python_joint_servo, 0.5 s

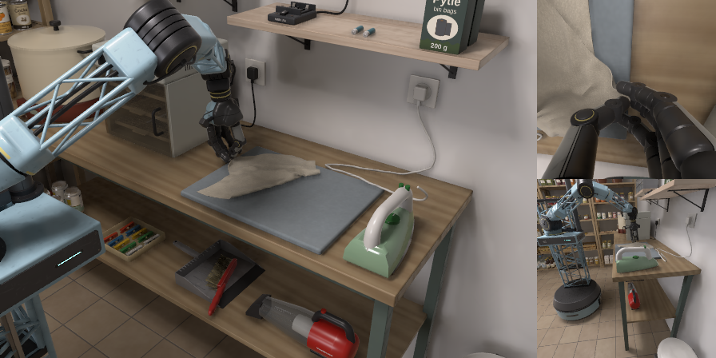R joints -65 58 50 81 -55 62 -53, 41 805 909, 9 7 -99, -100 2 -9, 0, tips 0 -6 175, 30 -8 173, 0 14 180, -30 -7 173. Torso joints 489. Camera 965 -274 1631, -51 70 -50, 81 59 0
arm.servo_j([-1.127, 1.016, 0.872, 1.412, -0.954, 1.087, -0.924])
arm.gripper.move(0.000)
arm.move_thumb(0.000, -0.006, 0.175)
arm.move_index(0.030, -0.008, 0.173)
arm.move_middle(0.000, 0.014, 0.180)
arm.move_ring(-0.030, -0.007, 0.173)
torso.move(0.489)

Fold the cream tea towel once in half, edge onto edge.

arm.servo_j([-1.120, 1.005, 0.878, 1.410, -0.944, 1.097, -0.935])
arm.move_thumb(0.000, 0.011, 0.165)
arm.move_index(0.030, -0.009, 0.173)
arm.move_middle(0.000, -0.004, 0.173)
arm.move_ring(-0.030, -0.008, 0.173)
